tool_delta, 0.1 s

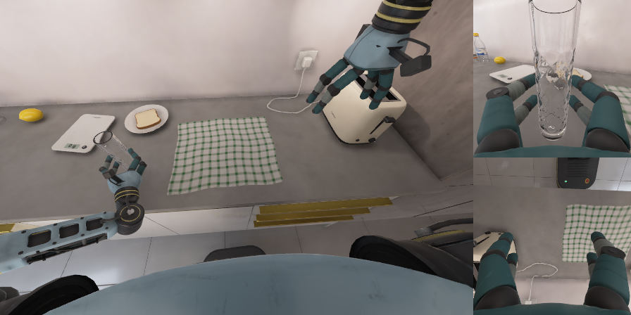R 239 222 305, 0 100 0, -99 0 -11, 112, tips 19 -66 131, 19 66 131, -19 66 131, -19 -66 131. L -389 450 301, -44 0 90, 90 0 44, 46, tips 19 33 131, 19 -29 131, -19 -29 131, -19 33 131. Base. Camera 537, 0 83 56, 100 0 0

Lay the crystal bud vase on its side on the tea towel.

R500500500 L500501500500500500485t500488498i500519495m500519495r500481496 B500500500
